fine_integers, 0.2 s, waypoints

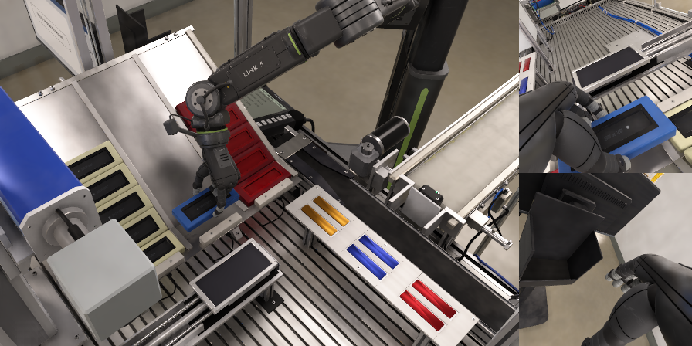R 568 22 254, 0 0 -100, 100 0 0, 81, tips 13 -10 103, 18 89 104, 3 90 105, -11 90 102, -24 88 86. L 441 670 182, 31 21 -93, 70 -71 7, 33, tips 13 -9 105, 13 -71 105, 5 -38 52, -8 -36 47, -18 -35 43. Camera 329 1257 965, 1 -65 -76, -100 -6 4
56792,2212,25405,-22205,-22217,18,8060,1252,-1035,10329,1775,8898,10428,330,8962,10528,-1056,8989,10218,-2366,8784,8576,44126,67047,18241,-27746,-11640,-5757,3253,1307,-937,10463,1273,-7093,10528,545,-3807,5249,-850,-3628,4698,-1813,-3523,4289

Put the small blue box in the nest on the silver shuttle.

56800,2193,25402,-22210,-22215,18,8060,1252,-1034,10329,1776,8898,10428,330,8961,10528,-1056,8989,10218,-2366,8784,8576,43249,68926,19351,-27681,-11480,-5682,1783,1501,-2786,10212,1425,-5042,10278,547,-3734,5320,-898,-3582,4712,-1781,-3525,4293
